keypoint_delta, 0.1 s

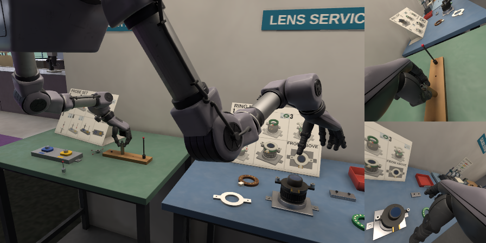R 408 279 709, 2 100 7, 90 -5 42, 96, tips 15 -12 123, 26 105 124, 5 106 125, -16 106 122, -40 102 103. L -285 448 1135, 0 100 0, -99 0 -16, 10, tips 15 -34 124, 21 -59 125, 5 -58 125, -11 -40 59, -27 -38 55. Base. Camera 1399, 1 28 96, 100 -2 0

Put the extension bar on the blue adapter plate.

R500500500 L500489500510500502490500498t502485495i499509497m500508496r500499498l500499498 B500500500
